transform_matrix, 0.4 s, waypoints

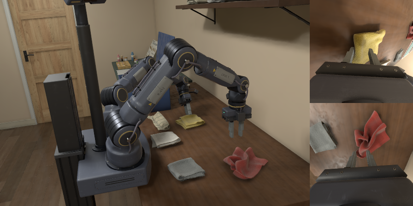R 540 -159 168, -1 0 -100, 100 -2 -1, 30. L 524 428 41, 0 -59 -81, 0 -81 59, 44. Base. Camera 20 -1136 711, 17 93 -33, 97 -21 -8
right matrix: 0.019 1.000 -0.010 0.540 1.000 -0.019 -0.001 -0.159 -0.001 -0.010 -1.000 0.168; gripper: 0.030
left matrix: 1.000 0.001 0.000 0.524 0.001 -0.810 -0.586 0.428 0.000 0.586 -0.810 0.041; gripper: 0.044
base: 0.000 0.000 0.000

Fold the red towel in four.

right matrix: 0.194 0.981 -0.012 0.540 0.981 -0.194 -0.001 -0.151 -0.003 -0.011 -1.000 0.164
left matrix: 1.000 0.002 0.000 0.525 0.001 -0.821 -0.571 0.443 -0.001 0.571 -0.821 0.069
